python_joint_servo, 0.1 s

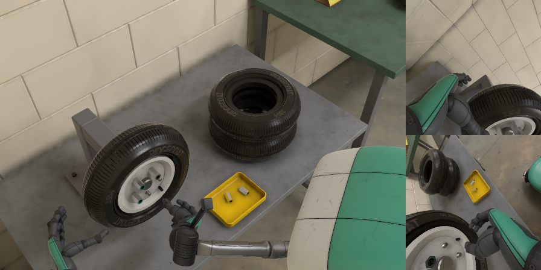R joints 27 -2 -45 95 141 103 21, 533 -70 221, 95 -21 -21, -30 -58 -76, 31, tips 15 23 124, 24 70 126, 6 70 125, -10 40 66, -22 39 59. L joints 29 13 -3 73 95 -44 10, 646 126 275, 19 -98 -1, -98 -19 1, 96, tips 15 21 118, 21 -115 119, 4 -115 120, -13 -116 117, -28 -113 96. Torso joints 268. Base. Camera 25 358 1208, 45 -50 -74, -77 -64 -4
right.servo_j([0.468, -0.035, -0.786, 1.651, 2.465, 1.792, 0.370])
right.gripper.move(0.031)
right.move_thumb(0.015, 0.023, 0.124)
right.move_index(0.024, 0.070, 0.126)
right.move_middle(0.006, 0.070, 0.125)
right.move_ring(-0.010, 0.040, 0.066)
right.move_little(-0.022, 0.039, 0.059)
left.servo_j([0.502, 0.225, -0.051, 1.277, 1.666, -0.760, 0.171])
left.gripper.move(0.096)
left.move_thumb(0.015, 0.021, 0.118)
left.move_index(0.021, -0.115, 0.119)
left.move_middle(0.004, -0.115, 0.120)
left.move_ring(-0.013, -0.116, 0.117)
left.move_little(-0.028, -0.113, 0.096)
torso.move(0.268)
base.move(0.000, 0.000, 0.000)

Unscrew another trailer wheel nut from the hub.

right.servo_j([0.507, -0.035, -0.835, 1.700, 2.588, 1.628, 0.747])
right.move_ring(-0.010, 0.040, 0.065)
right.move_little(-0.021, 0.040, 0.059)
left.servo_j([0.501, 0.225, -0.050, 1.277, 1.667, -0.760, 0.169])
left.move_thumb(0.015, 0.020, 0.118)
left.move_index(0.021, -0.114, 0.119)
left.move_ring(-0.013, -0.115, 0.117)
left.move_little(-0.028, -0.112, 0.097)
